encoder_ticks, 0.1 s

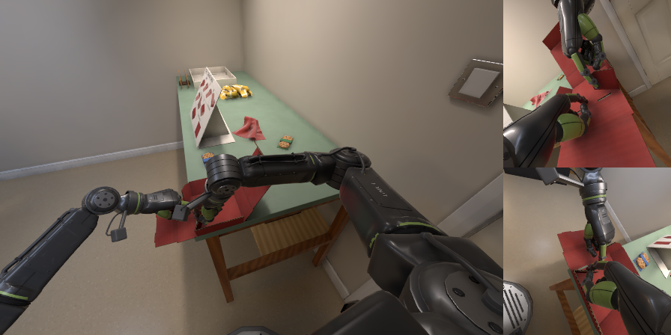R joints 74 33 -77 119 62 -87 55, 398 -51 910, -23 -12 -97, 86 45 -26, 0, tips 32 78 95, 29 110 121, 5 41 64, -10 37 59, -22 37 54. L joints 52 31 -55 85 92 -61 -50, 506 41 855, 6 -23 -97, -10 97 -24, 0, tips 32 -78 94, 29 -110 121, 5 -40 64, -9 -37 58, -22 -37 55. Torso joints 393. Base. Camera 99 -34 1371, 69 -30 -66, -40 -92 0
2892,2420,1168,3400,2752,1056,2677,0,32,78,95,29,110,121,5,41,64,-10,37,59,-22,37,54,2643,2402,1422,3016,3097,1356,1478,0,32,-78,94,29,-110,121,5,-40,64,-9,-37,58,-22,-37,55,393,0,0,2048

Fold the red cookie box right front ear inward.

2895,2390,1166,3379,2747,1052,2684,0,32,79,94,29,109,121,5,41,64,-10,37,59,-22,37,54,2645,2400,1412,3014,3085,1352,1482,0,32,-78,94,30,-101,124,5,-40,64,-9,-37,59,-21,-37,56,393,0,0,2048
